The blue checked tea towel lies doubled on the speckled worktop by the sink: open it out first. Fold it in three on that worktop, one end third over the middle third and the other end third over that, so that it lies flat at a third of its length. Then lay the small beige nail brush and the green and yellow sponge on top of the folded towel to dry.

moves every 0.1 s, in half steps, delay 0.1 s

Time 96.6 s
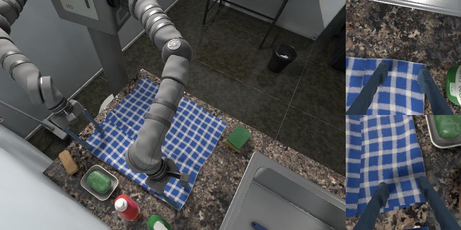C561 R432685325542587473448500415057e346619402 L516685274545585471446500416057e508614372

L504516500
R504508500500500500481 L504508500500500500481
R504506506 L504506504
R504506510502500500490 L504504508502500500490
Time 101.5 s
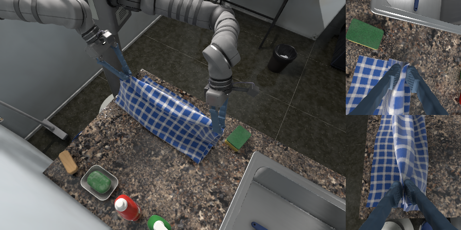C561 R464649375552581474457499410004e346594404 L547650323516591461445476420011e552619425

hold
hold
hold
hold
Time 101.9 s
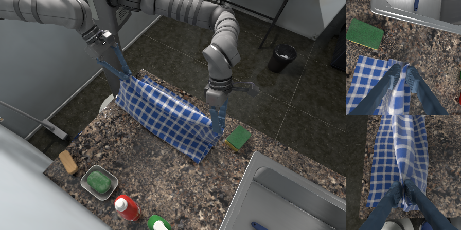C561 R464649375552581474457499410004e346594404 L547650323516591461445476420011e552619425

hold
hold
hold
hold
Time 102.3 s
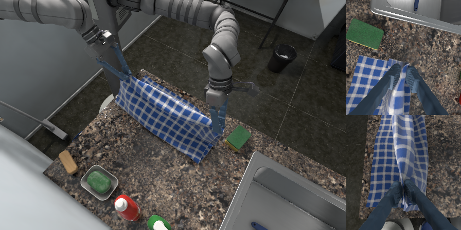C561 R464649375552581474457499410004e346594404 L547650323516591461445476420011e552619425

hold
hold
hold
hold
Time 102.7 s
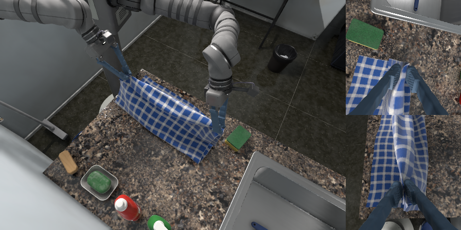C561 R464649375552581474457499410004e346594404 L547650323516591461445476420011e552619425

hold
R482496468500502500500 L480490468500498496500
R463494437500504502500 L457482435500498492500
R443496405502506504500 L437480399502496488500
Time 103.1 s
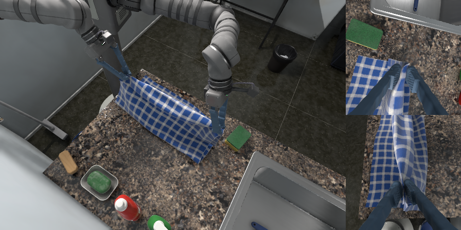C561 R463649374552581474456499410004e346594404 L546650322517591461445476420011e552619425

R434504391 L426486381502496486500
R434516389502504504500 L424502377502496486500
R432530389502506504500 L422518377500496486500
R437544395502506504500 L422538381500496486500e420460389
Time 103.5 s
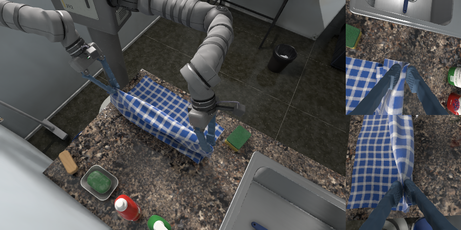C561 R453650357550583474454500411004e342596404 L535648304524590463445481419011e544609407

R441558403502506504500 L426556387498498486500
R443570411502506504500 L431572395498498486500
R447580419500506504500 L435584403498498486500
R451588427500506504500 L441596413500498486500
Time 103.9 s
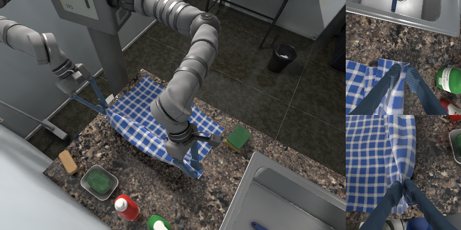C561 R443659342547584474451500413004e341602403 L523657286531588464445486417011e531604390

R457596433500506506500 L449602421500498486500
R463596445502506506500 L459604435500498486500
R471596456 L467602446500498486500
R480588468502504504500 L475594458500498488500
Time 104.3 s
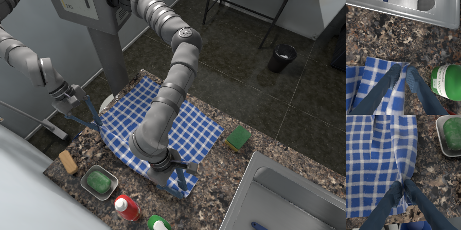C561 R437673331544586474449500414004e343611402 L515672274538586465446491417011e516608377

R486582478 L482584468
R492566486500504502500 L490566480
R496550492500502502510 L496548488498500498519
R500532496502502500500 L498528494
